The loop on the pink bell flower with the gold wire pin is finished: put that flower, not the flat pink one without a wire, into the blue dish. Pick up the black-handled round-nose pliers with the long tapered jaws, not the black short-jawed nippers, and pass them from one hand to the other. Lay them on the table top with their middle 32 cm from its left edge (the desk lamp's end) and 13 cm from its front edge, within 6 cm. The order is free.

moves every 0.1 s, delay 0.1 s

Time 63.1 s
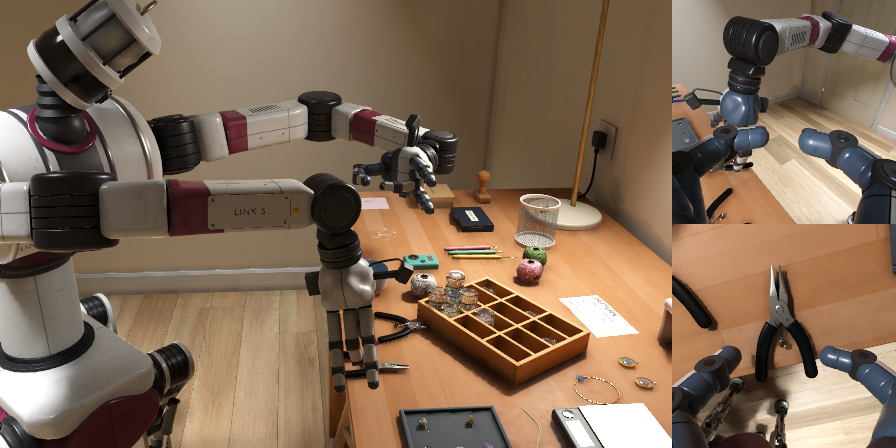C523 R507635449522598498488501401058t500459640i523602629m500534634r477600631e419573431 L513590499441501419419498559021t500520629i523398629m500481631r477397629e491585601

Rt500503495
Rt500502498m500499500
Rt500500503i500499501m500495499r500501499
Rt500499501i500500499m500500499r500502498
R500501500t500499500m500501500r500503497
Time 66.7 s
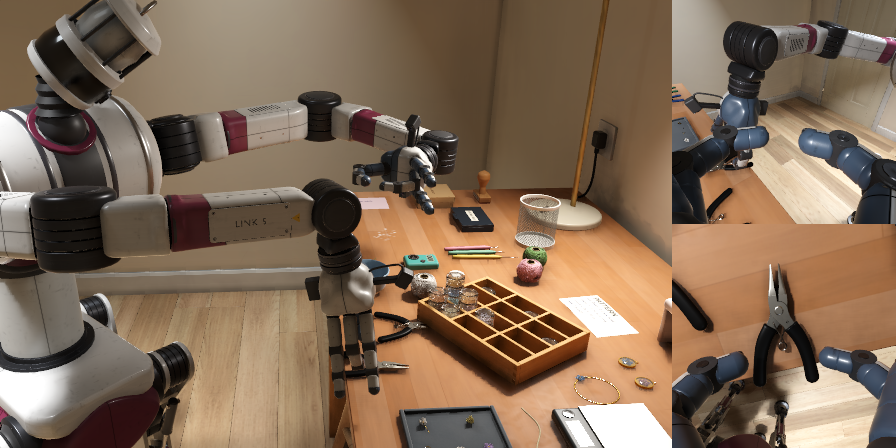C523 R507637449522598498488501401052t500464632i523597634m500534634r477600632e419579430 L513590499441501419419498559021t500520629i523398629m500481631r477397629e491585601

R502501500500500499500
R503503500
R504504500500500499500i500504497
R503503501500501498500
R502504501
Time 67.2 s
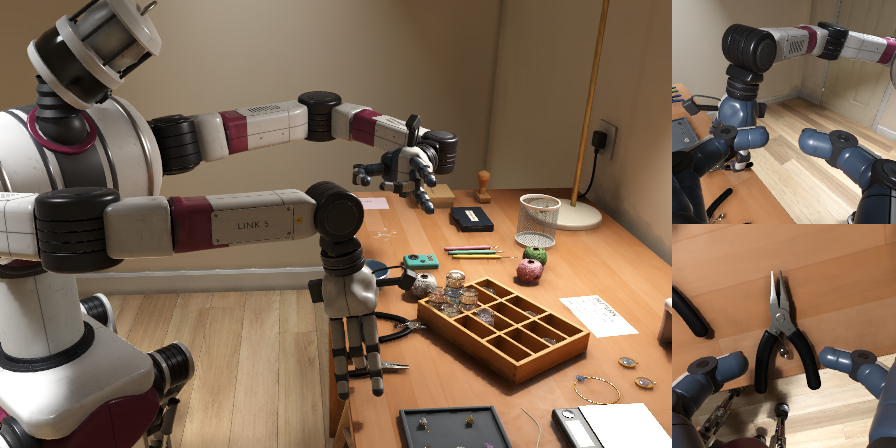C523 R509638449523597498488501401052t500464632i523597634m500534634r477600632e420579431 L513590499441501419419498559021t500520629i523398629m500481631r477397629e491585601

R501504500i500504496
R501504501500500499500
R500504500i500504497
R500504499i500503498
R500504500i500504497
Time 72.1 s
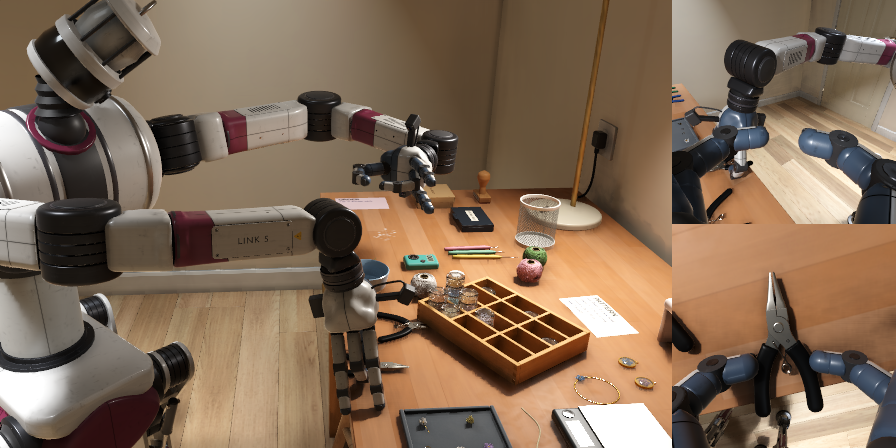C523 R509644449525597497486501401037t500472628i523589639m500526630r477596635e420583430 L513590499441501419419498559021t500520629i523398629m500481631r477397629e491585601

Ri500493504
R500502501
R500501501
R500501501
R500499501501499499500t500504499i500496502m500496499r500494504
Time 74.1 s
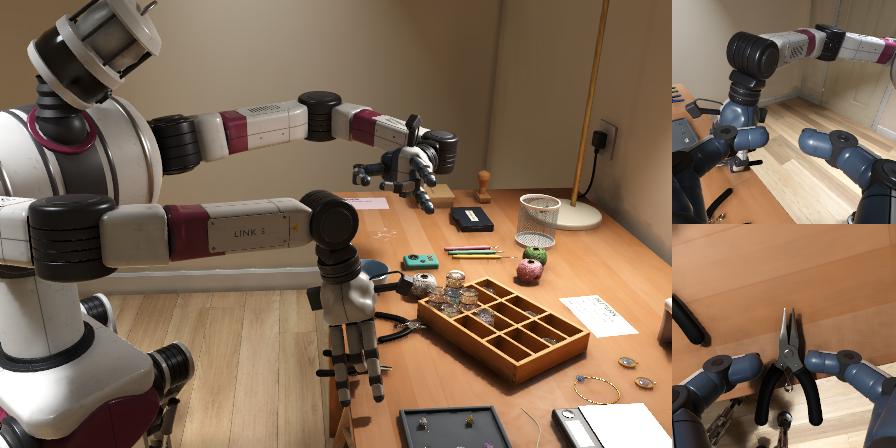C523 R509640449527596498487502401032t500474629i523596634m500524631r477600632e419581429 L513590499441501419419498559021t500520629i523398629m500481631r477397629e491585601

R496499500500500502500t500484513i500504497
R495498501500500502500i500503498m500510509
R493498501500500502500
R491499501500501503500
R491499501500501504500
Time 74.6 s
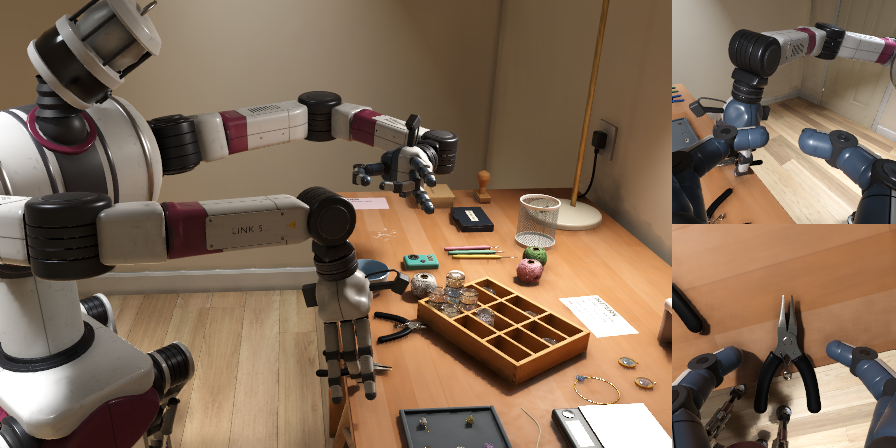C523 R506640449523597498487501401068t500457642i523602629m500542643r477602629e418579427 L513590499441501419419498559021t500520629i523398629m500481631r477397629e491585601

R492498501501500504500
R493498501501500503500
R493500500500500503500
R493501500500500503500
R493500501500501503500
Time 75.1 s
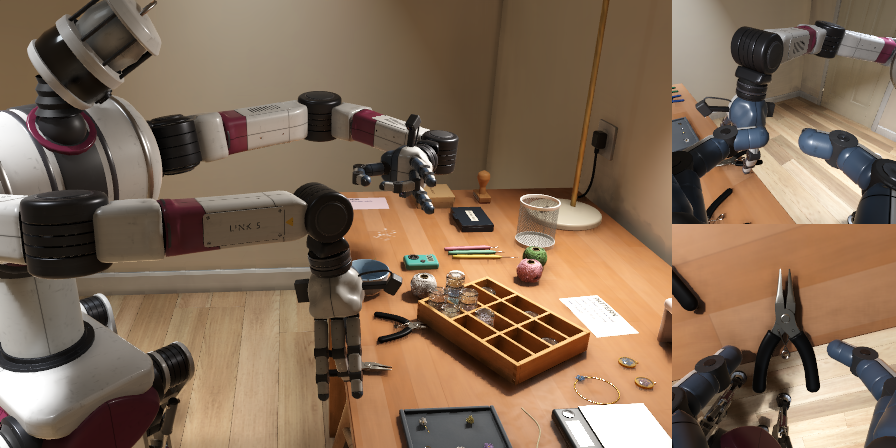C523 R502639450518598499486501401068t500457642i523602629m500542644r477603629e417578427 L513590499441501419419498559021t500520629i523398629m500481631r477397629e491585601

R493500501500501503500
R493501501500500504500
R493501501501500504500
R494501501501501503500
R494501500500501503500
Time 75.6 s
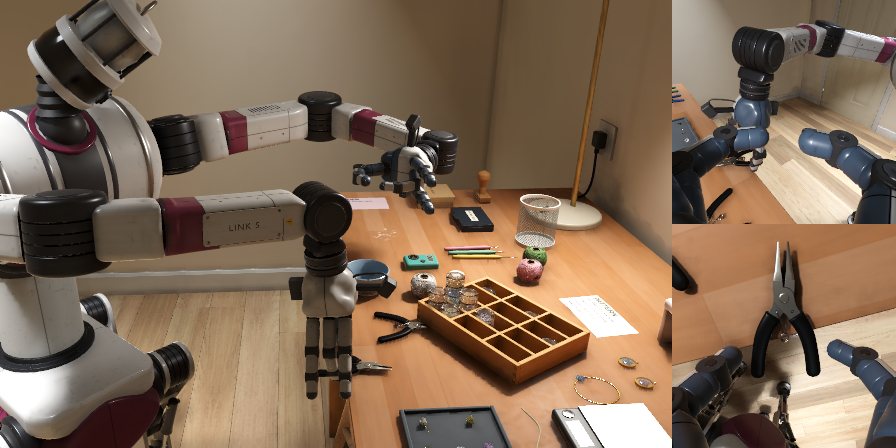C523 R498639451511599500485501401067t500457642i523602629m500542644r477603629e417578426 L513590499441501419419498559021t500520629i523398629m500481631r477397629e491585601

R495502500500501503500
R497502500
R498502500
R499503500500500501500
R499504500
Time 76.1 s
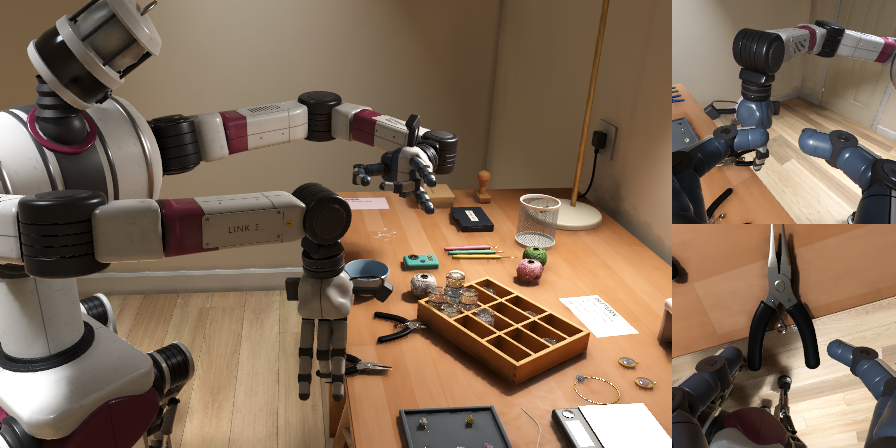C523 R496640450509600499484501401067t500457642i523602629m500542644r477603629e417578426 L513590499441501419419498559021t500520629i523398629m500481631r477397629e491585601

R500505500
R500505500
R500505501
R499504501
R499503500
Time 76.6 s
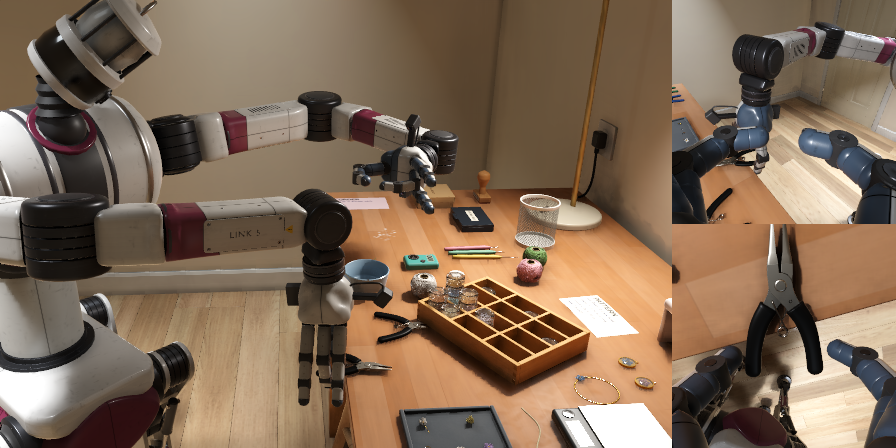C523 R496643451508600499484501401067t500457642i523602629m500542644r477603629e417579426 L513590499441501419419498559021t500520629i523398629m500481631r477397629e491585601

R500503500
hold
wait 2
Rt500504495m500494494
R500501500t500505493
Rt500504493m500495493
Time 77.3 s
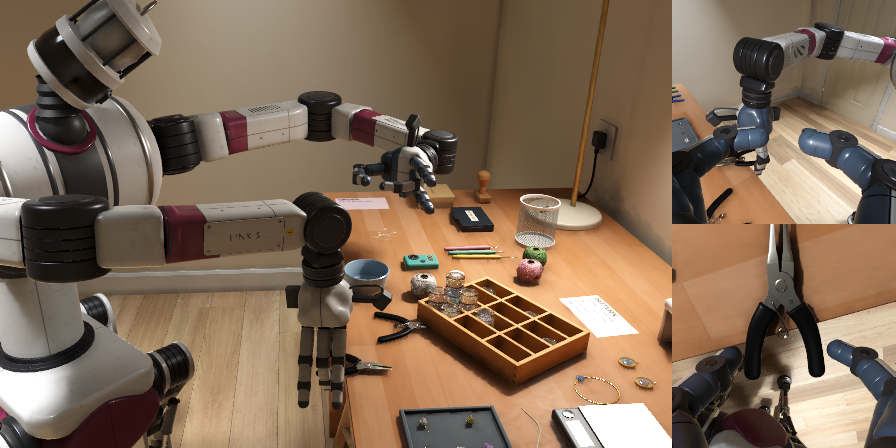C523 R496644451508600499484501401062t500459640i523602629m500539641r477603629e417580426 L513590499441501419419498559021t500520629i523398629m500481631r477397629e491585601

R500501500t500502495m500496494
Rt500502497m500497495
Rt500501501m500499500
Rt500499505i500496503m500498502r500496504
Rt500498505i500494505r500494505
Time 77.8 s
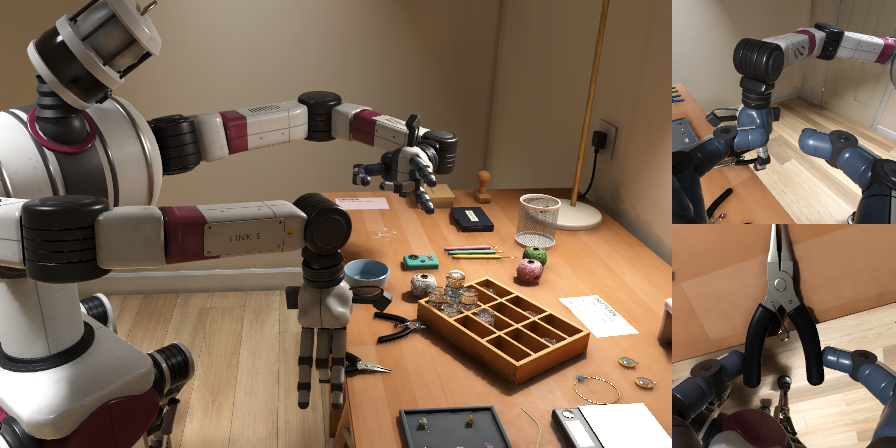C523 R496644451508600499484501401054t500463634i523602629m500534634r477603629e417580426 L513590499441501419419498559021t500520629i523398629m500481631r477397629e491585601

Rt500501501i500494505m500496498r500494505
Ri500494504
Rt500503498i500494504m500497497r500495503
R501500500500499500500t500502498m500498498r500495504
R501500500500498500500r500495503e500504500
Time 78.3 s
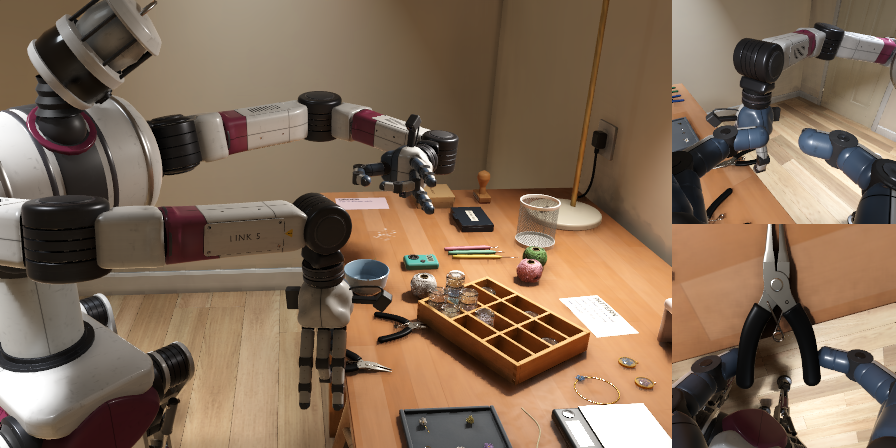C523 R496644451508600499484501401050t500463637i523593636m500531633r477594636e418580426 L513590499441501419419498559021t500520629i523398629m500481631r477397629e491585601

R501500501500496500500m500499499
R502499500500495499500t500501499i500499501m500499499
R503499501500494499500t500501499
R503499500500493499500t500501498
R503499500500493499500m500498498
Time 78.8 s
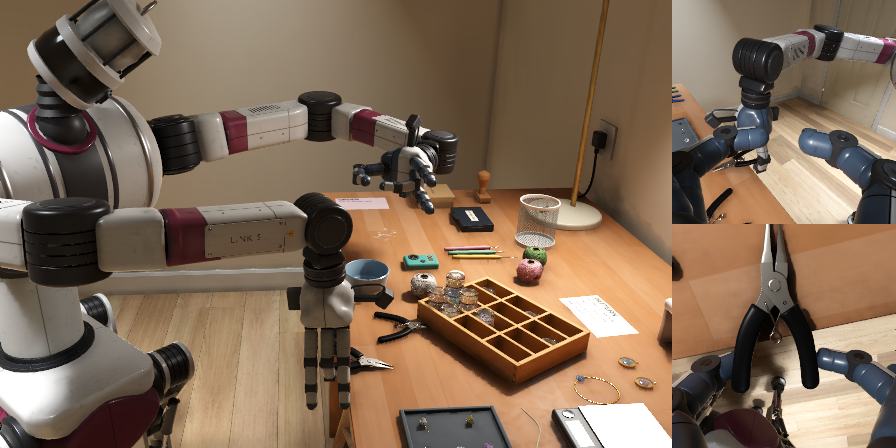C523 R497644451509600500491501400048t500465635i523592637m500530632r477591638e418581426 L513590499441501419419498559021t500520629i523398629m500481631r477397629e491585601

R503500500501492500500t500501499m500500499
R502500501501493500500t500502498
R502500501500494500500t500501497i500499501m500502501r500502499
R502500500500496500500i500501500r500503498
R501500500501497500500t500500499i500502499r500504498
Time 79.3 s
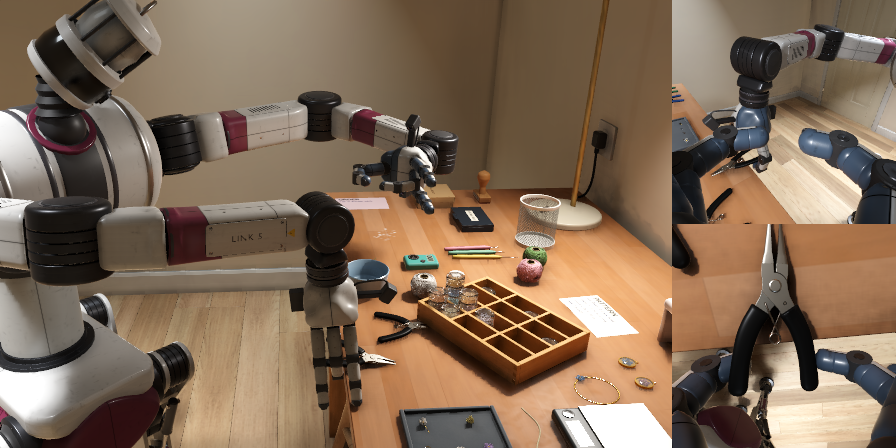C523 R498643451509600501505500400046t500467631i523593636m500530632r477592637e418581428 L513590499441501419419498559021t500520629i523398629m500481631r477397629e491585601

Rt500498500i500505496m500503501r500509493
Ri500506495r500509493
Ri500508493
hold
Ri500503497
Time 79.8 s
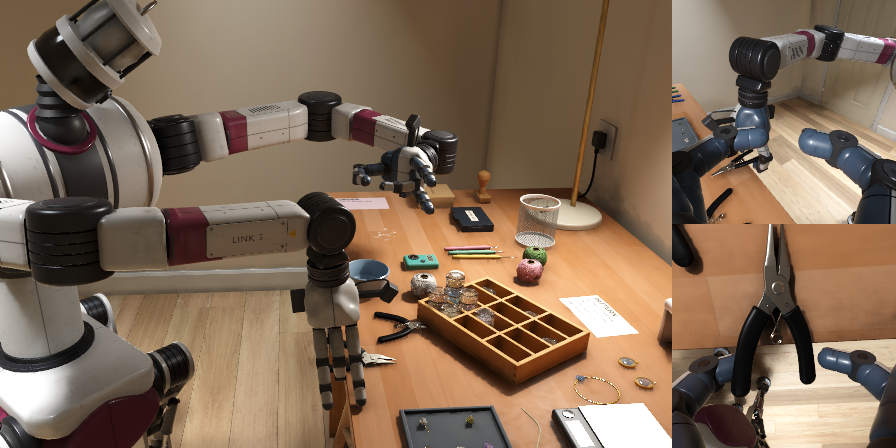C523 R498643451509600502506501400050t500465631i523600631m500533633r477602630e418581427 L513590499441501419419498559021t500520629i523398629m500481631r477397629e491585601

Rt500498502m500503503
Ri500501499
Ri500503497m500502502
hold
hold
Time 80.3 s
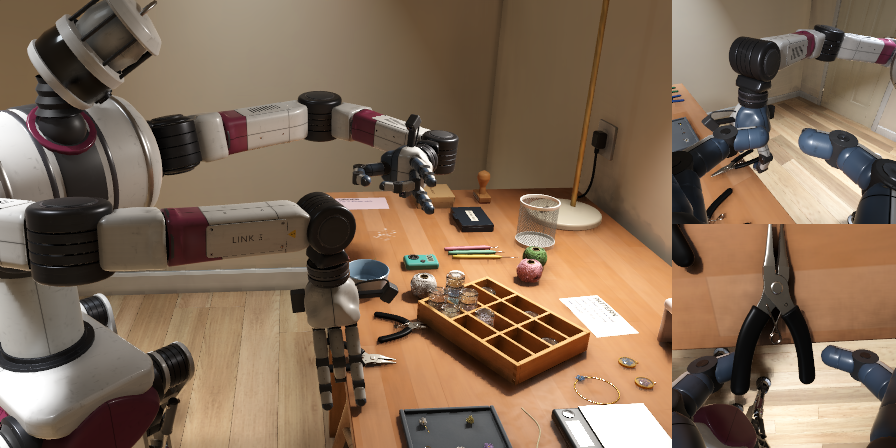C523 R498643451509600502506501400055t500463633i523600632m500536635r477602629e418581427 L513590499441501419419498559021t500520629i523398629m500481631r477397629e491585601

R500501500t500498504m500502503
Ri500502498
R500501500t500498503m500501502
hold
Ri500504496
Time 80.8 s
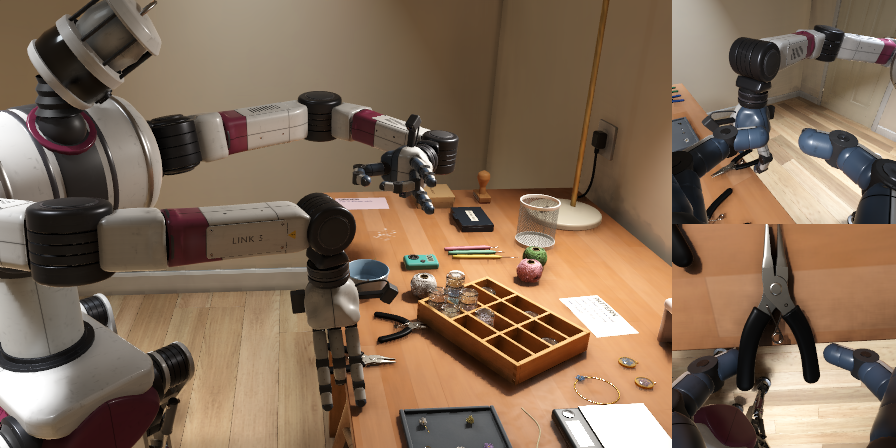C523 R498644451509600502506501400060t500461637i523600632m500538638r477602629e418581427 L513590499441501419419498559021t500520629i523398629m500481631r477397629e491585601

Ri500504496
Rt500498502i500503498m500502503
Rt500499502
Rt500499502i500503497
hold
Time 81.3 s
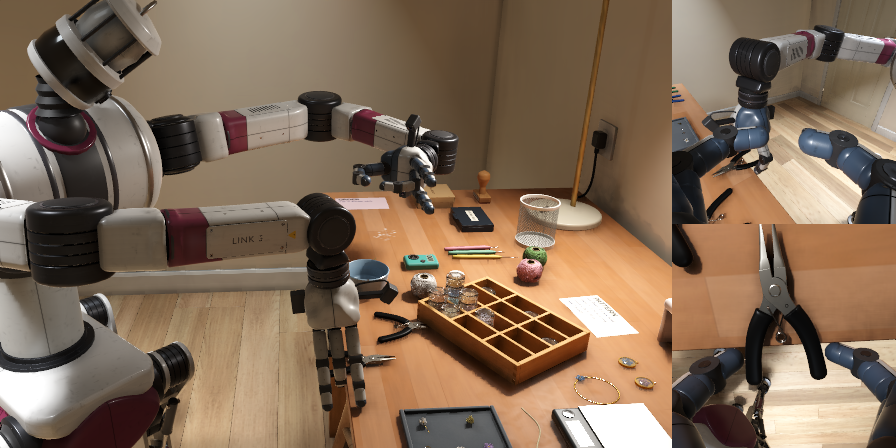C523 R498644451509600502506501400063t500459639i523601631m500540641r477602629e418581427 L513590499441501419419498559021t500520629i523398629m500481631r477397629e491585601

hold
hold
Rt500498503m500502504
hold
hold
Rt500499501
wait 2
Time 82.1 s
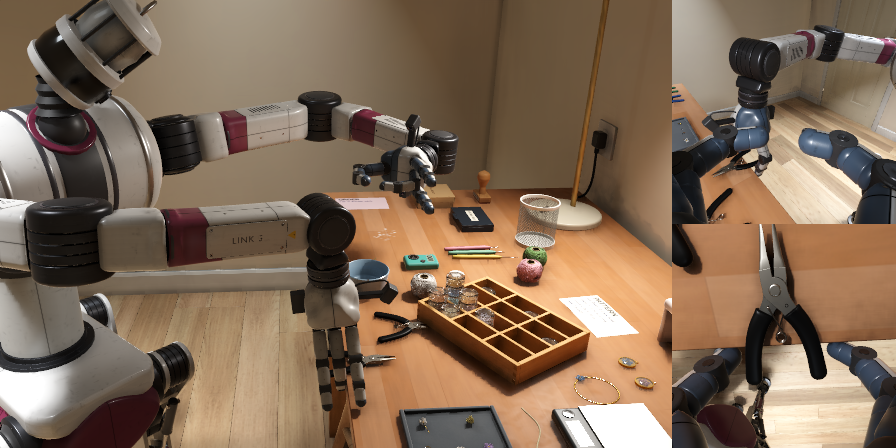C523 R498644451509600502506501400069t500456643i523603629m500542645r477602629e418581427 L513590499441501419419498559021t500520629i523398629m500481631r477397629e491585601

R499500499
R499500499500499500500
R499500499
R498500499
R498500499500499500500
R499500499
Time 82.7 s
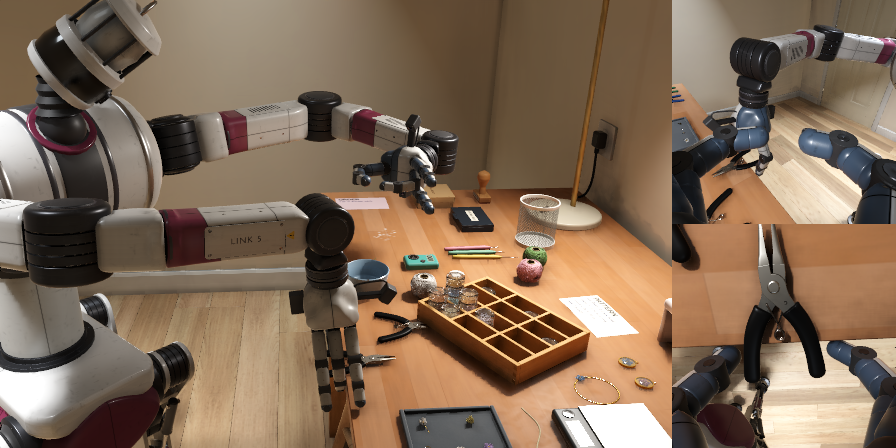C523 R498644451509600502507501400069t500456643i523603629m500542645r477602629e418581426 L513590499441501419419498559021t500520629i523398629m500481631r477397629e491585601

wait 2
Rt500499501m500502500
Rt500491503m500509502
Rt500480504m500520503
Rt500473502m500525502
Rt500477500m500523500
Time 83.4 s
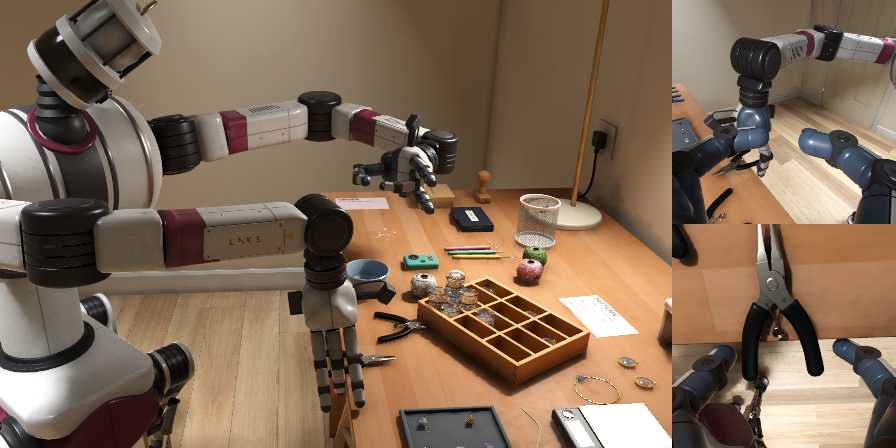C523 R498644450509600502508501400094t500444646i523603629m500556648r477602629e417581426 L513590499441501419419498559021t500520629i523398629m500481631r477397629e491585601

Rt500485499
Rt500492498m500506499
Rt500497499
hold
Rt500508500m500492500
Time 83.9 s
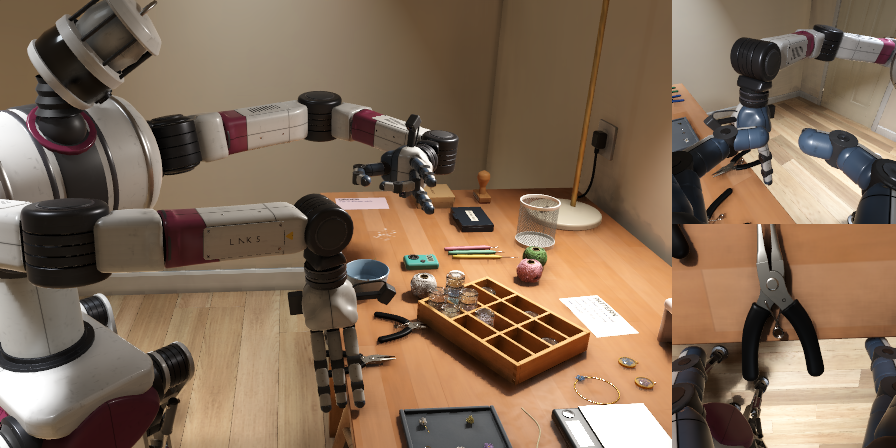C523 R498644450509600502508501400126t500425645i523603629m500574647r477602629e417581426 L513590499441501419419498559021t500520629i523398629m500481631r477397629e491585601

Rt500512500m500488500
Rt500511500m500489500
Rt500509499m500490499
Rt500507499m500490499
Rt500506500m500489500
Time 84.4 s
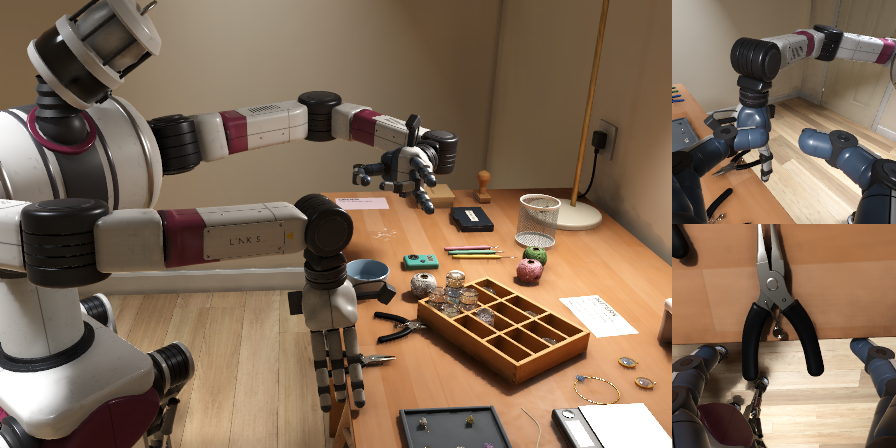C523 R498644450509600502508501400103t500438645i523603629m500559647r477602629e417581426 L513590499441501419419498559021t500520629i523398629m500481631r477397629e491585601

Rt500506500m500488500
Rt500507500m500488500
Rt500508500m500495500
Rt500509500m500495500
Rt500509500
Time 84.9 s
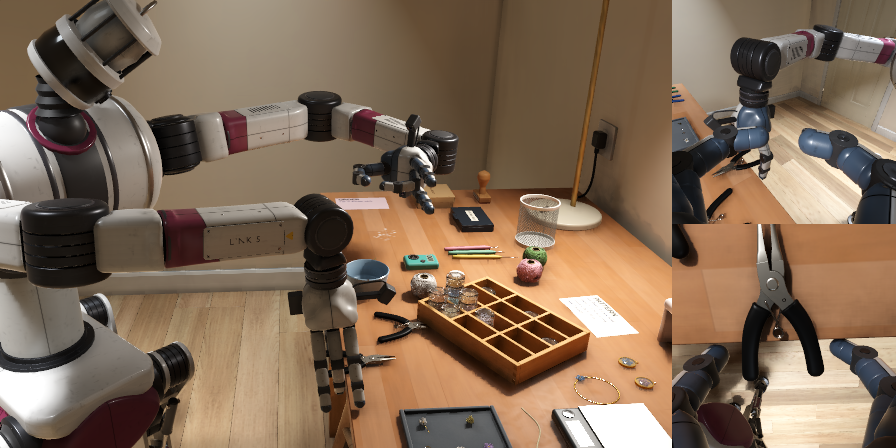C523 R498644450509600502508501400081t500446645i523603629m500544647r477602629e417581426 L513590499441501419419498559021t500520629i523398629m500481631r477397629e491585601

Rt500509500
Rt500500499i500499501m500494500r500499501
Rt500499500i500500501m500499500r500501500
Rt500502500
Rt500504500m500502500
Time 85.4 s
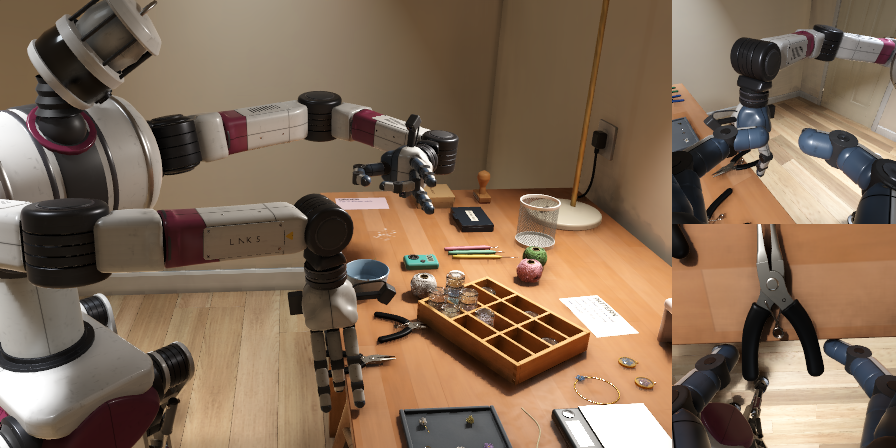C523 R498644450509600502508501400070t500452645i523603629m500540647r477603629e417581426 L513590499441501419419498559021t500520629i523398629m500481631r477397629e491585601

Ri500499501m500495500r500499501
Ri500501499m500501500r500501499
Rr500501499
hold
hold
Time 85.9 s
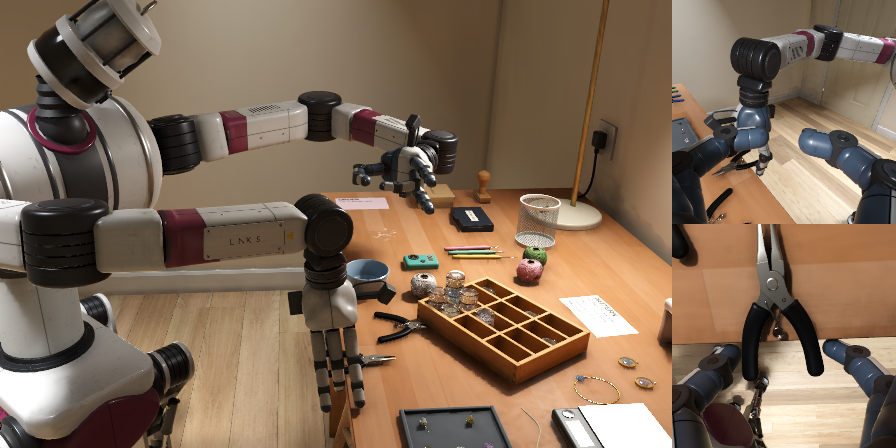C523 R498644450509600502508501400066t500456645i523602630m500540647r477602630e417581426 L513590499441501419419498559021t500520629i523398629m500481631r477397629e491585601

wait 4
R501500500r500502498
hold
R500500501
hold
hold
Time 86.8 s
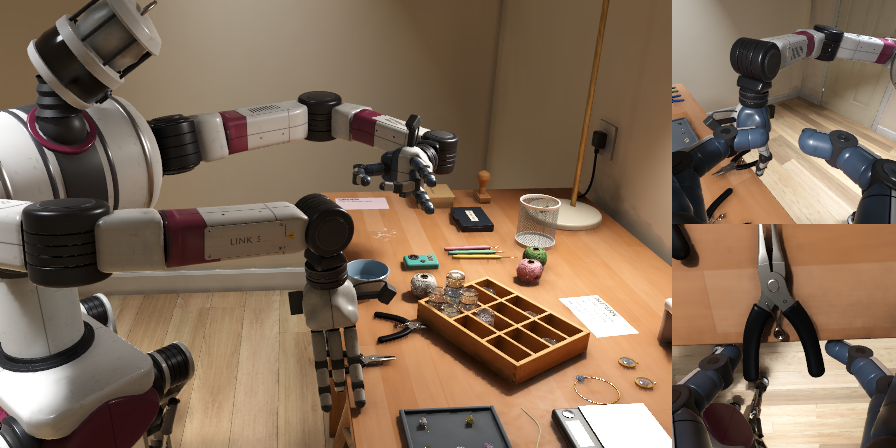C523 R498644451509600502508501400068t500456645i523601630m500541647r477601631e418581426 L513590499441501419419498559021t500520629i523398629m500481631r477397629e491585601

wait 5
R501500500
hold
hold
hold
R500497500
R500495500
R500494499
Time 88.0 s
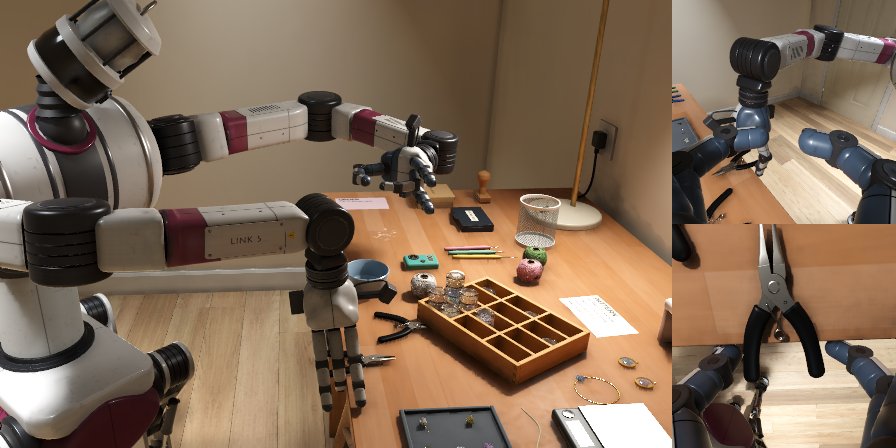C523 R498643451509600502508501400068t500456645i523601630m500541647r477601631e418581426 L513590499441501419419498559021t500520629i523398629m500481631r477397629e491585601

R500494499
R500496499
hold
hold
Rt500504500m500496500r500502498
Rt500505500m500495500
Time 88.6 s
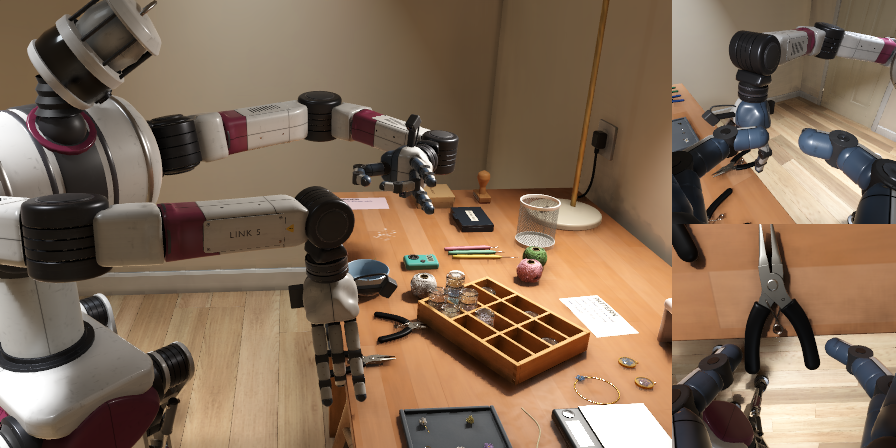C523 R498641450509600502508501400067t500456645i523601630m500541647r477601631e417579426 L513590499441501419419498559021t500520629i523398629m500481631r477397629e491585601

Rm500495500
Rt500502500i500501499r500502498
Rt500505499i500499501m500493499r500499500
Rt500501500i500501499m500498500r500502498
Rt500505499i500499500m500493499r500501499
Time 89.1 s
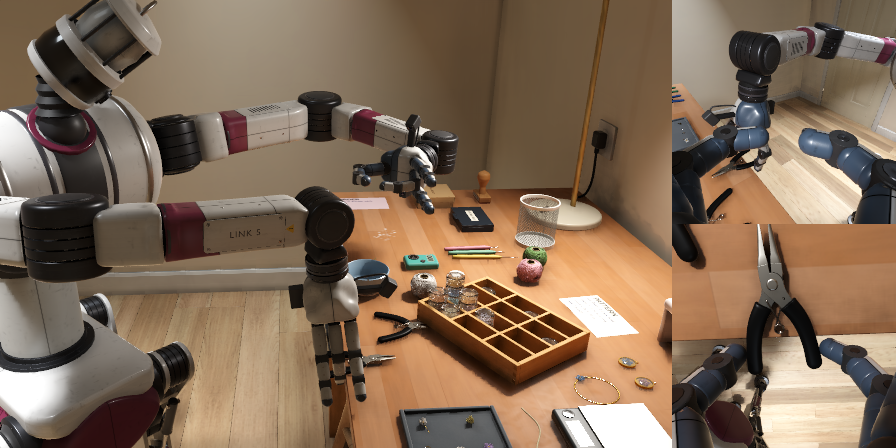C523 R498641450509600502508501400058t500460645i523601631m500536647r477600632e417579426 L513590499441501419419498559021t500520629i523398629m500481631r477397629e491585601

Rt500503500i500497502m500496500r500500499
Ri500497502r500499501
Rt500503500
Ri500503497m500498500r500502498
Rt500502500i500505496
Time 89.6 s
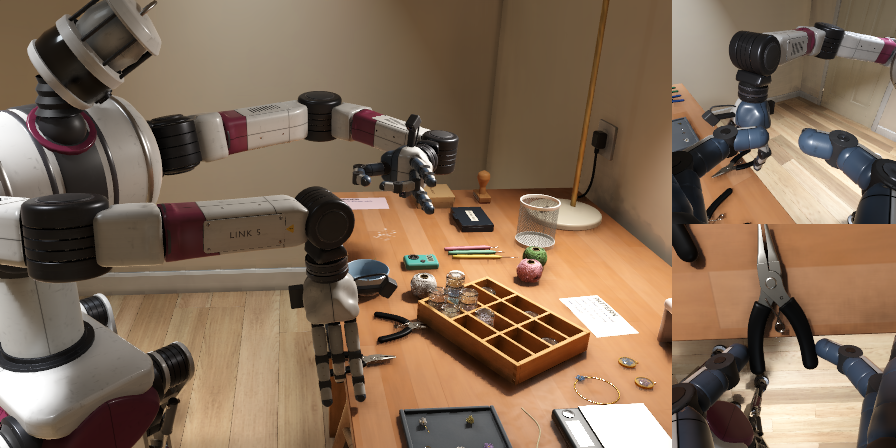C523 R498641450509600502508501400053t500463645i523593637m500533647r477596635e417579426 L513590499441501419419498559021t500520629i523398629m500481631r477397629e491585601

Ri500506495m500499500r500503498
Rt500501500i500506495
Ri500506495r500505496
Rr500504496
Rr500504497
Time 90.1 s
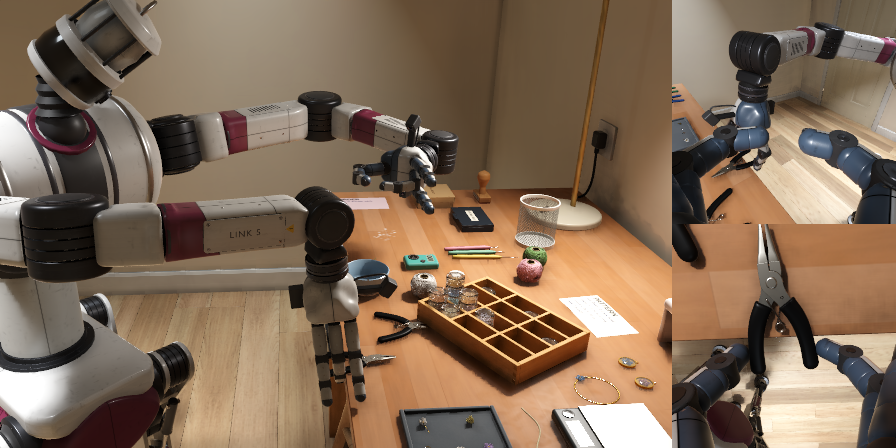C523 R498641450509600502508501400053t500463645i523595635m500533647r477597634e417579426 L513590499441501419419498559021t500520629i523398629m500481631r477397629e491585601

hold
hold
R500499500i500503497r500503497
R500498500m500499500
R500496500500500499500
R500495500t500501500
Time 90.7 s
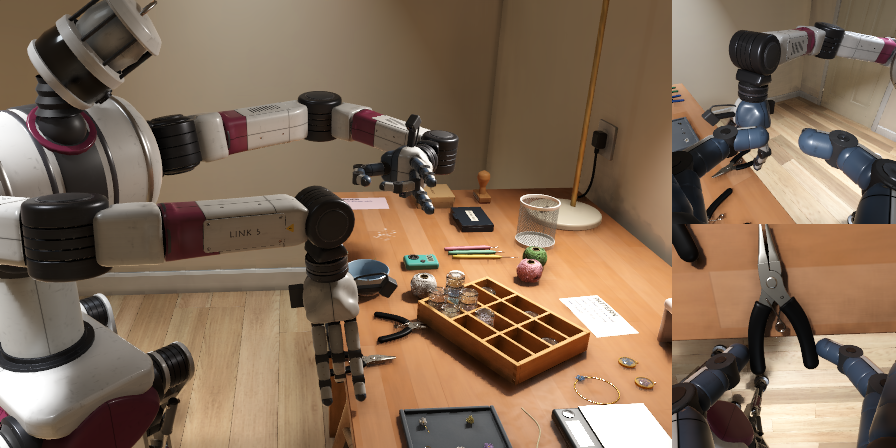C523 R498641450509600502508501400053t500463645i523597634m500534647r477598633e417579426 L513590499441501419419498559021t500520629i523398629m500481631r477397629e491585601

R500496500
R500497501500500499500i500505496
R502497501500500498500
R503497500500500498500m500501500
R504499500500500498500t500499500i500504497m500503500r500506495
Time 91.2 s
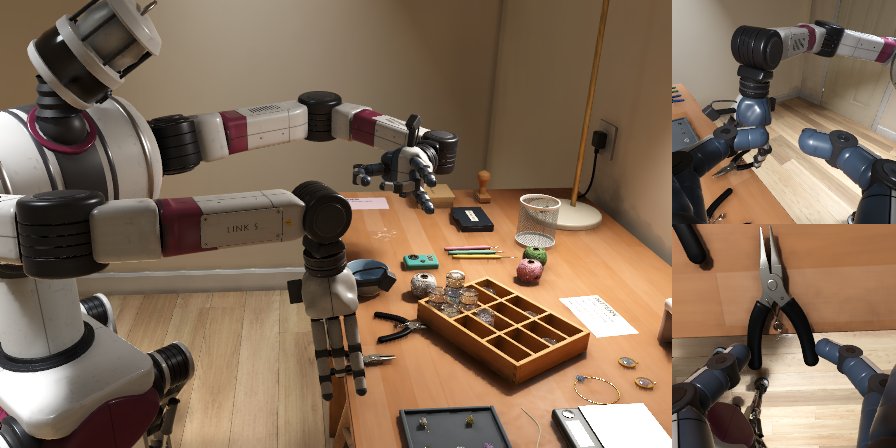C523 R498639450512599502508501400052t500463645i523600632m500533647r477597634e417578425 L513590499441501419419498559021t500520629i523398629m500481631r477397629e491585601

R505500501500500498500
R505500500r500506495
R503500500500500499500i500502498r500502498
Rr500501499
hold
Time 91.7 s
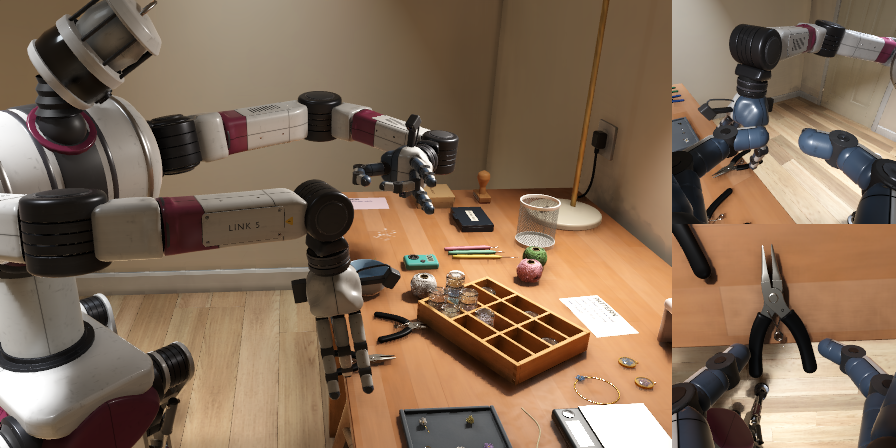C523 R501638451514599502508501400055t500463645i523601631m500536647r477602630e417578426 L513590499441501419419498559021t500520629i523398629m500481631r477397629e491585601

Rt500494500m500506500r500502498
R499500500
R497501500499500501500
R495501501499499502500
R494501502499499502500
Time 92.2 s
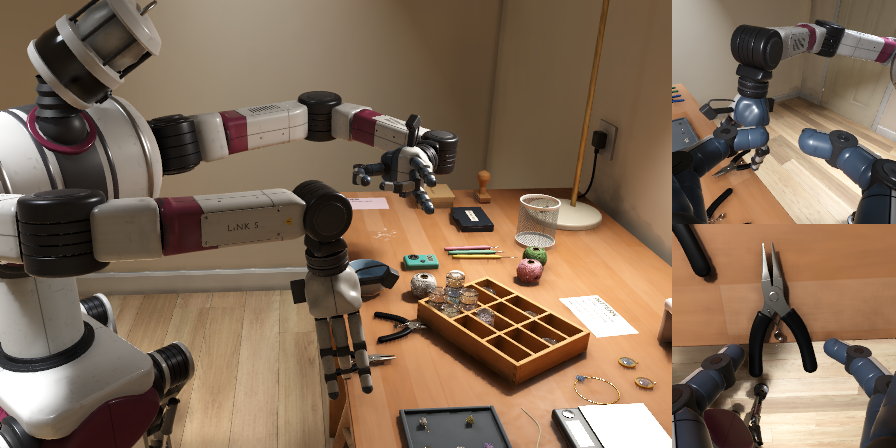C523 R500639451514599501508500400066t500458645i523601631m500541647r477601631e417578426 L513590499441501419419498559021t500520629i523398629m500481631r477397629e491585601

R495501501498499502500r500503497
R496501500498499502500
R498501500
R499503500499499501500
R499505500
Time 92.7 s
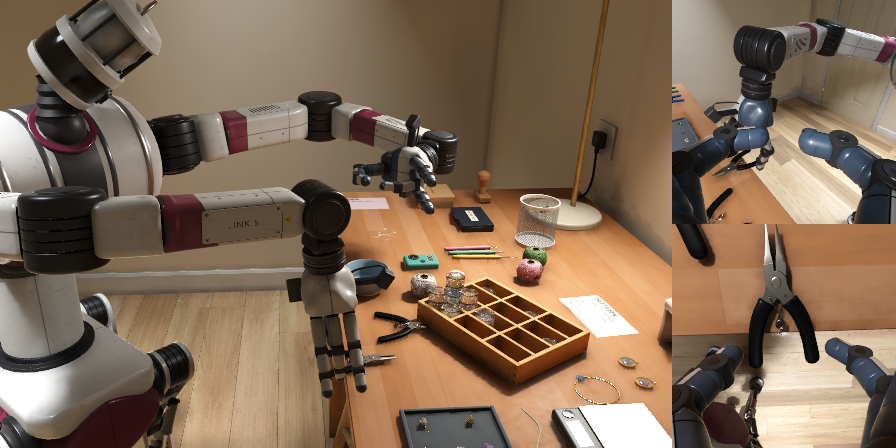C523 R498639451511599499510498401067t500457645i523601631m500541647r477601631e417577426 L513590499441501419419498559021t500520629i523398629m500481631r477397629e491585601

R500506501
R500505500
R500504500
hold
hold
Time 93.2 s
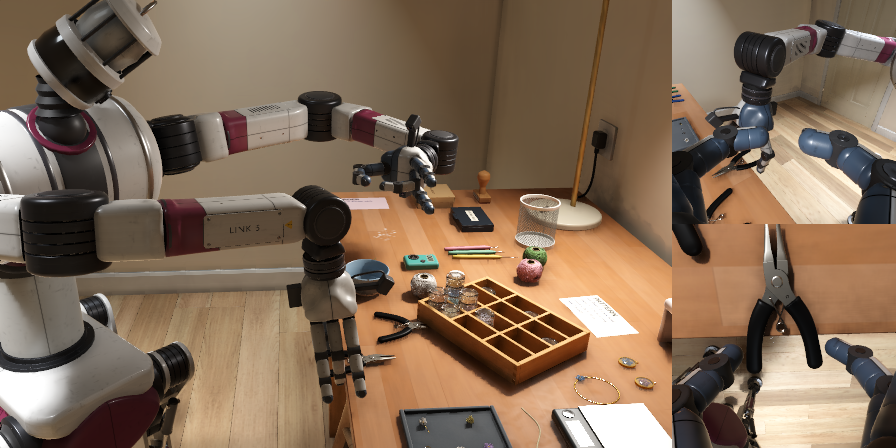C523 R497642451510599499511498401067t500457645i523601631m500541647r477601631e417578426 L513590499441501419419498559021t500520629i523398629m500481631r477397629e491585601

R500500500
hold
Rt500505500i500502498m500495500r500502498
R501500500
Rt500505500m500495500
R501500500t500505500m500495500
Rt500503500i500502498r500502498
Rt500504500i500499501m500493499r500499501
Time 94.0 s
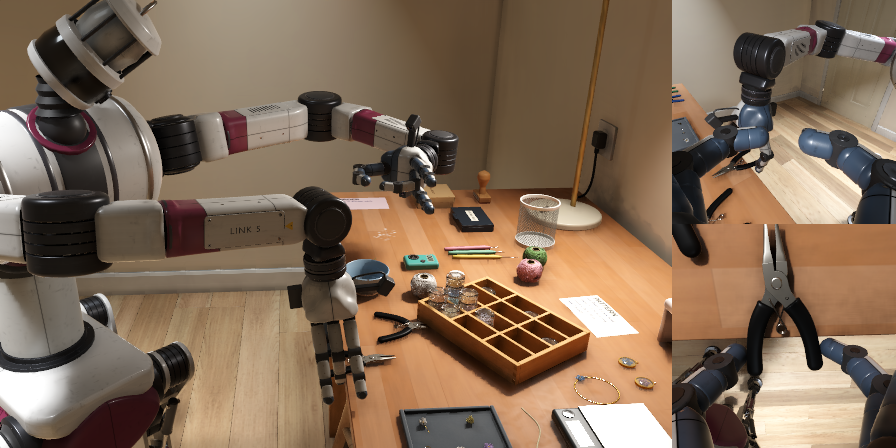C523 R498642451510599499511498401056t500462645i523600631m500536647r477600632e418578427 L513590499441501419419498559021t500520629i523398629m500481631r477397629e491585601

Ri500497503r500497502
Rt500505499i500496503m500493499r500496503
Rt500506499i500496503m500494499
Rt500505499i500497503m500496499r500494504
Ri500496503m500497500
